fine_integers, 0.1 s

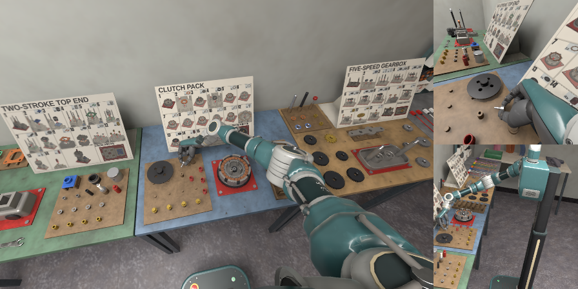R 575 44 834, -41 38 -83, 68 74 0, 2, tips 15 35 125, 16 59 126, 7 44 68, -10 41 61, -22 40 55. Base. Head -11 53. Camera 128 -17 1528, 59 -11 -80, -19 -98 0
57506,4400,83390,-9373,-24034,-2890,203,1550,3456,12473,1603,5938,12624,660,4379,6826,-1031,4135,6126,-2170,4031,5521,0,0,0,-1924,9243

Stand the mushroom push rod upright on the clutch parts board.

57334,4524,84765,-9725,-24478,-2505,0,1566,3988,12309,1663,5394,12440,654,4373,6838,-1047,4154,6115,-2088,3980,5528,0,-1,-2,-1930,9238
